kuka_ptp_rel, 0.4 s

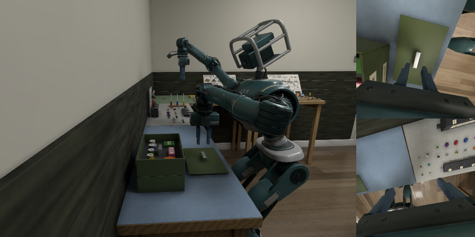R joints 151 55 -117 90 -56 115 -146, 381 -335 319, 0 0 -100, 0 -100 0, 110. L joints 101 61 -86 128 102 -97 -23, 345 224 91, 1 0 -100, -100 0 -1, 30. Torso joints 251. Base. Camera 506 1009 400, -7 -96 -26, -100 7 0

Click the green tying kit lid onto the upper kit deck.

L: PTP_REL {A1 -0.83, A2 0.22, A3 -0.46, A4 0.73, A5 -1.01, A6 0.77, A7 0.34}
